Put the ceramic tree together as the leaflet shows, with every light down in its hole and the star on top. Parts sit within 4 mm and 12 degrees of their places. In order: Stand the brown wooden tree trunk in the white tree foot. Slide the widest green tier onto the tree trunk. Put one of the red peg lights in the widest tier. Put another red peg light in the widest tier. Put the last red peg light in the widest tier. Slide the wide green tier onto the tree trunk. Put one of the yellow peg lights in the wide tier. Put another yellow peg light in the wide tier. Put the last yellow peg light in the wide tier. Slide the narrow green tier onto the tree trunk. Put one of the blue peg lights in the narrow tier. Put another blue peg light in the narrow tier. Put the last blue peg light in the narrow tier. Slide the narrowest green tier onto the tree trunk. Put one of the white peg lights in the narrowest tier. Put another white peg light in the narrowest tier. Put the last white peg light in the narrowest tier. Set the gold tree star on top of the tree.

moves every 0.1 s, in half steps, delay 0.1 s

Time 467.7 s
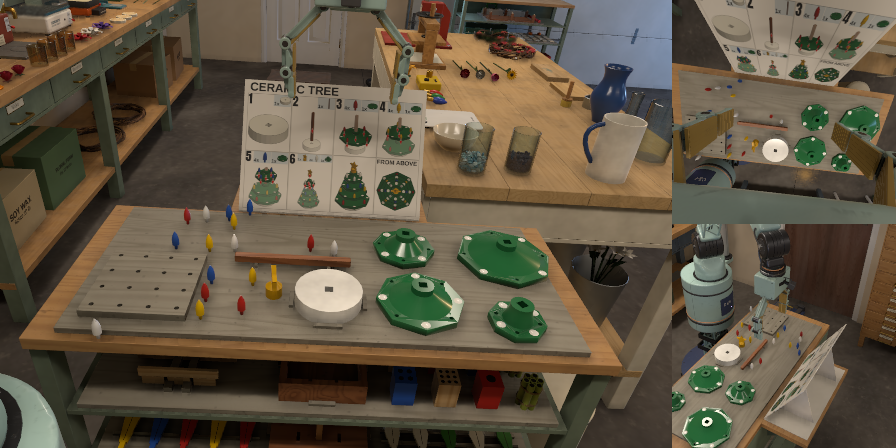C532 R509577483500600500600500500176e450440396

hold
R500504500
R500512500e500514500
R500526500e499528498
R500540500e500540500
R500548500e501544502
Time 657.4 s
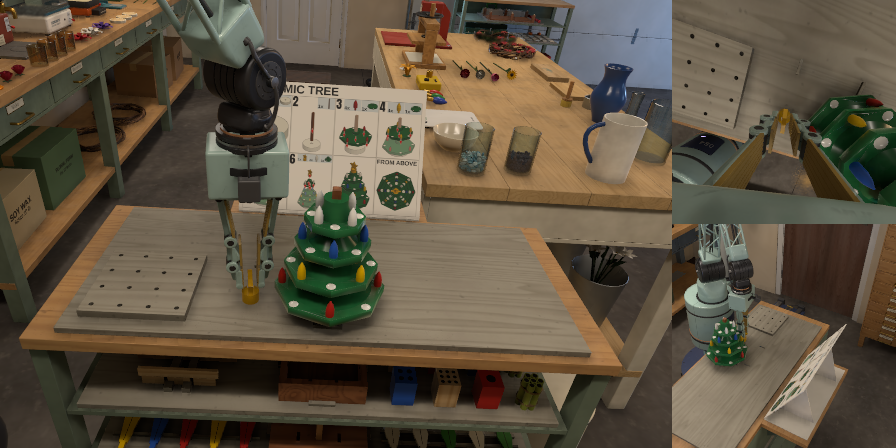C532 R473637426500600500598500518021e431461365

hold
hold
hold
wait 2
R500494500
R501482502
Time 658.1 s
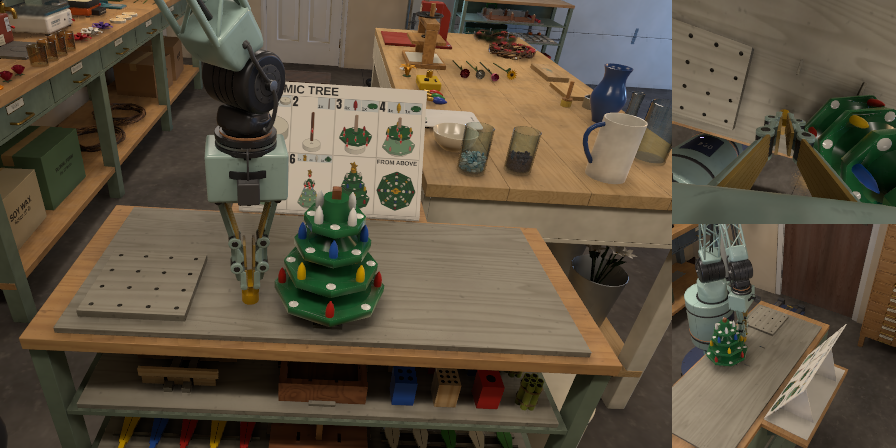C532 R473638426500600500598500518006e431461365

R503456510500506500500
R511430521498514501500
R526414543498534501500
R540410563498556501500
R550406569498570501500
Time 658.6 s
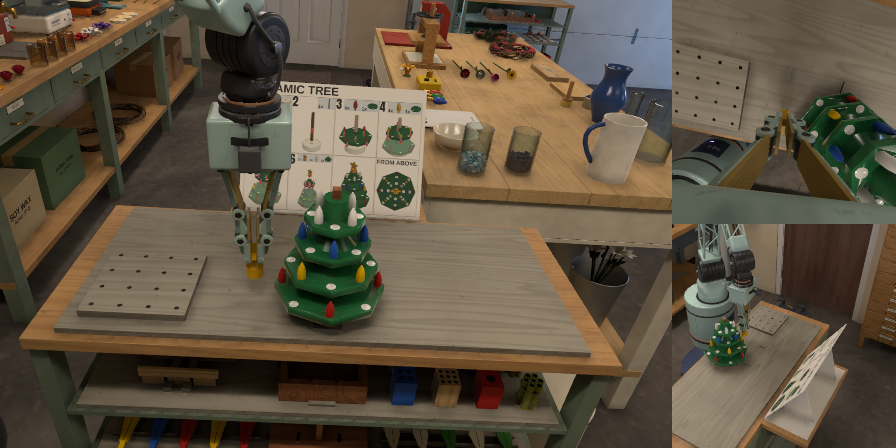C532 R477621432501600500600499499006e426459359

R555404562500580500500
R563400542502586499500
R567396523502588499500
R566392494502588499500
R564392471500588500500
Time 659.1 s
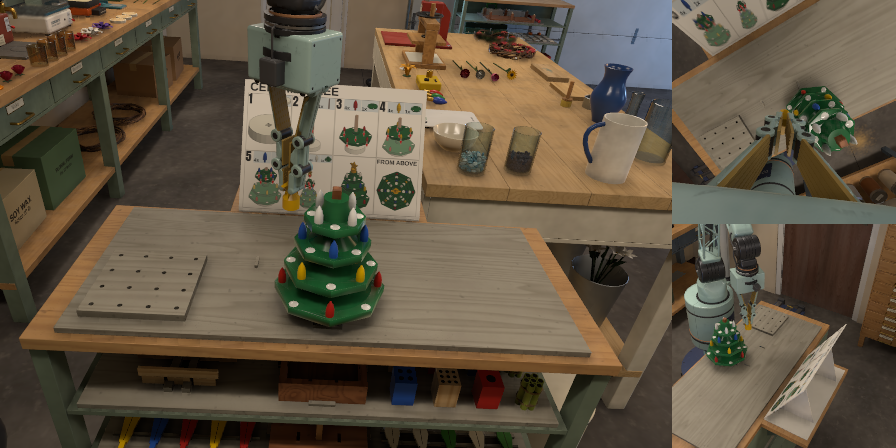C532 R493594444499600500571500429006e428459357

R559402444499586498500
R554418429497584499500
R541444430496566497500
R531474445496544497500
R518508469495524498500
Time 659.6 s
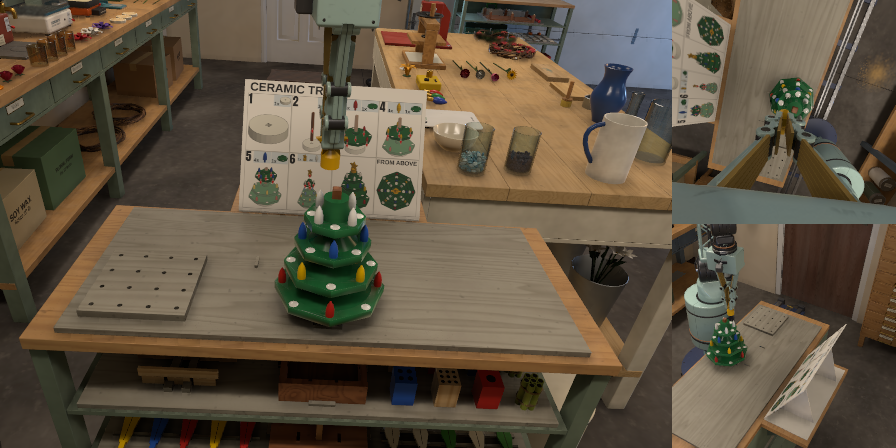C532 R506572429500600502508502400006e425457347

R510530488
R503538501
R497528499
R497512499
hold
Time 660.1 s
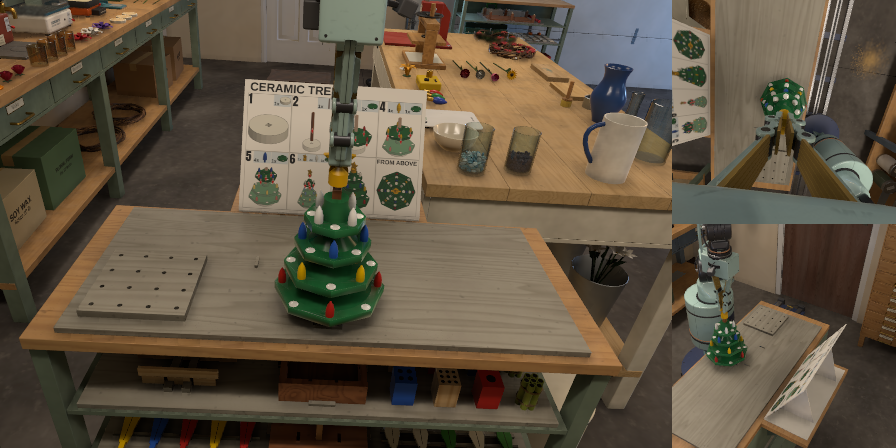C532 R508579426500600499501499400006e427457349

R500500500
hold
hold
R499504498
R501508497
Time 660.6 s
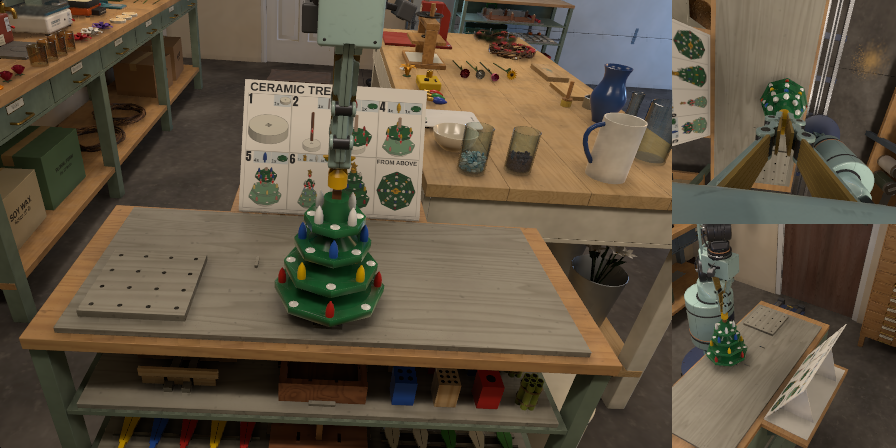C532 R508579426500600500501500400006e427457349

R500508500
R501508502
R500508500
R502508499
R500508500
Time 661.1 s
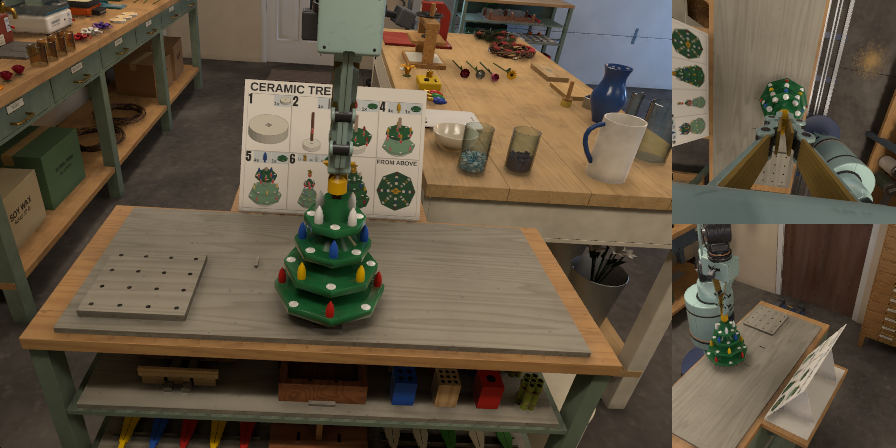C532 R508582426500600500501500400006e427457349

R500510500
R498510501
R498510501
hold
hold
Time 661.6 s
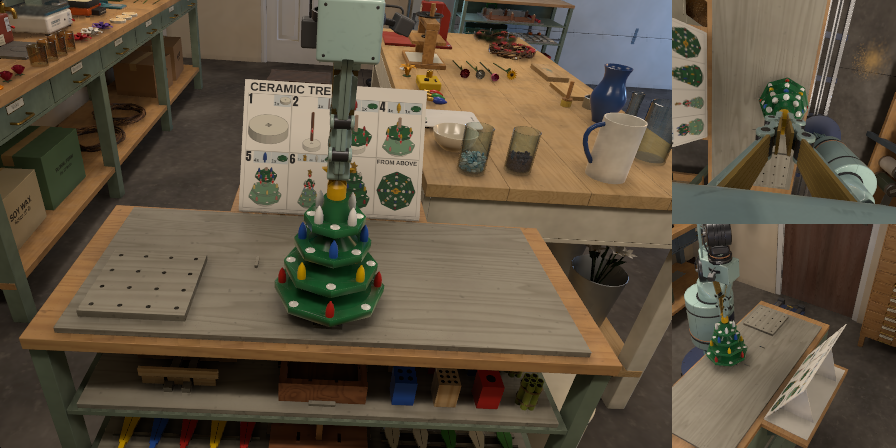C532 R508584426500600500501500400006e428457350

hold
R500500500500500500515
R500500500500500500513
hold
hold
hold
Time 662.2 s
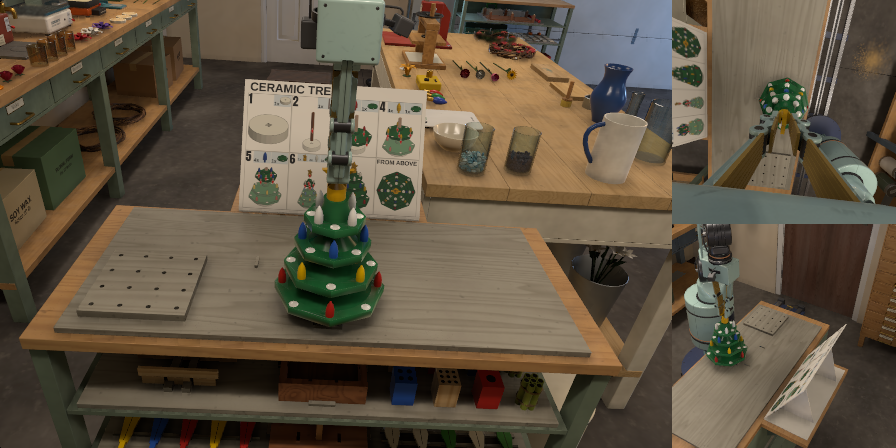C532 R508584426500600500501500400021e428457350

hold
hold
hold
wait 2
R499492498
R499478498
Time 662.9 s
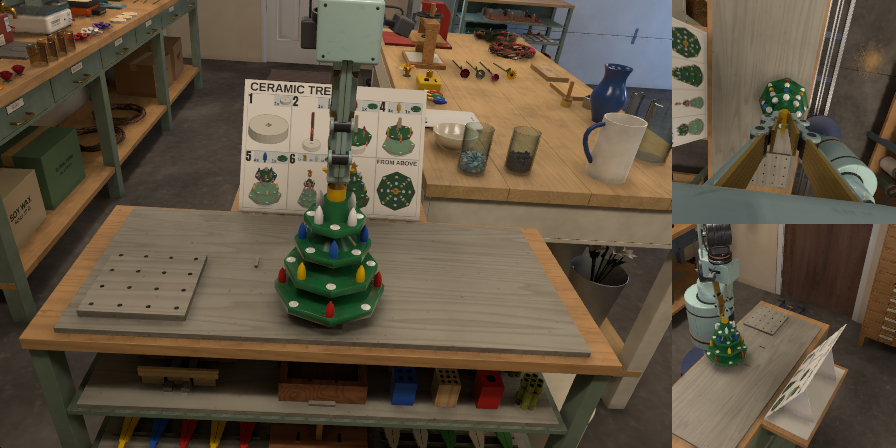C532 R508583426500600500501500400019e428457349

R500448500
R498422505500500500540
R483404529500500500540
R465406555498500501540
R452430575498500501540
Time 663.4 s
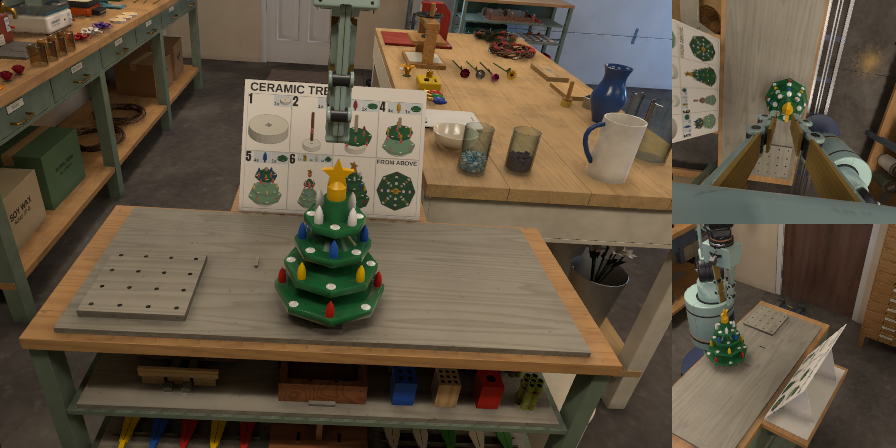C532 R504563432501600500501500400042e423456347

R450456579499500503528
R461480562
R477496538
R490502516
hold
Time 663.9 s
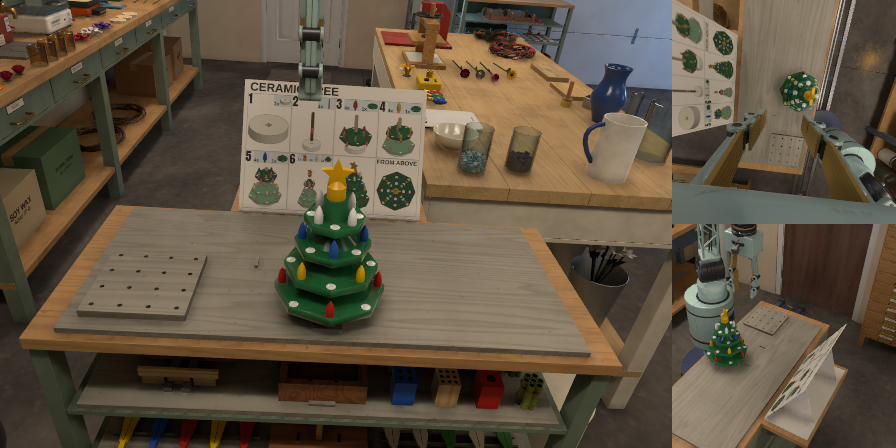C532 R495557445501600499501499400070e423457352

R500500500
hold
hold
hold
hold
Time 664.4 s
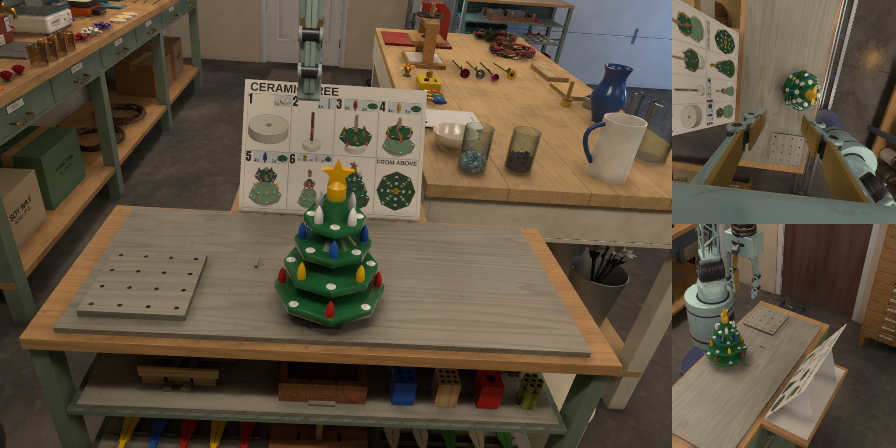C532 R495557445500600500501500400070e424457352

hold
hold
hold
hold
hold
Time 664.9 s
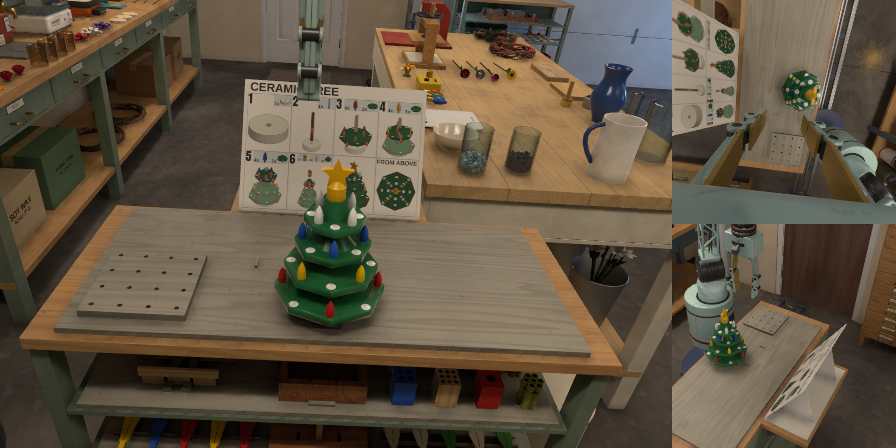C532 R495557445500600500501500400070e424457352

done
